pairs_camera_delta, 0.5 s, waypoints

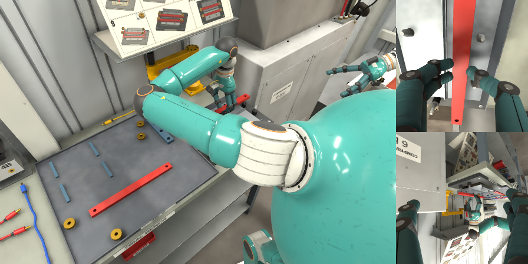R 524 -183 884, -83 36 42, -2 74 -67, 126, tips 0 -75 146, 12 74 147, -12 74 147. L 92 -94 896, 2 70 71, -64 -54 55, 18, tips 0 15 145, 12 -20 146, -12 -20 146. Base. Camera 683, 0 -67 -74

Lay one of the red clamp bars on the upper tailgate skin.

R: position x=+0 y=+0 z=+0 rotation rx=-0.1 ry=+0.0 rz=+0.0 thumb thumb_x=+0 thumb_y=+0 thumb_z=+0 index index_x=+0 index_y=+0 index_z=+0 middle middle_x=+0 middle_y=+0 middle_z=+0 | L: position x=+1 y=+3 z=+2 grip=-15 thumb thumb_x=+0 thumb_y=-22 thumb_z=-11 index index_x=+0 index_y=+19 index_z=-8 middle middle_x=+0 middle_y=+18 middle_z=-7
